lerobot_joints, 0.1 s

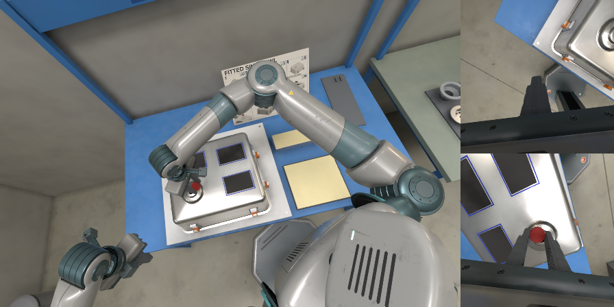R joints 101 -3 -95 90 101 -85 -120, 508 156 252, -1 -1 -100, -54 84 0, 32. L joints 94 78 -73 133 105 -104 71, 400 402 308, 0 0 -100, 24 -97 0, 0. Torso joints 815. Base. Camera 199 104 1018, 38 -15 -91, -63 -77 -13
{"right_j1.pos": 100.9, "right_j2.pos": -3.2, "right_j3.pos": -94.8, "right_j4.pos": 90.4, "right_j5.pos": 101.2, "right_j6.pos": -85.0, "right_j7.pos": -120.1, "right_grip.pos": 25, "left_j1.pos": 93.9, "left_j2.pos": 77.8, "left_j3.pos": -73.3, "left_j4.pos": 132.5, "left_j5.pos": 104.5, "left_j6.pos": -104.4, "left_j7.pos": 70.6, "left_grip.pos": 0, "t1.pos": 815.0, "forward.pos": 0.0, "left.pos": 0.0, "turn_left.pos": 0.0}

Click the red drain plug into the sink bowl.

{"right_j1.pos": 100.5, "right_j2.pos": -5.6, "right_j3.pos": -94.6, "right_j4.pos": 87.4, "right_j5.pos": 100.5, "right_j6.pos": -85.2, "right_j7.pos": -122.0, "right_grip.pos": 18, "left_j1.pos": 93.9, "left_j2.pos": 77.7, "left_j3.pos": -73.3, "left_j4.pos": 132.6, "left_j5.pos": 104.5, "left_j6.pos": -104.3, "left_j7.pos": 70.6, "left_grip.pos": 0, "t1.pos": 815.0, "forward.pos": 0.1, "left.pos": 0.2, "turn_left.pos": 0.0}
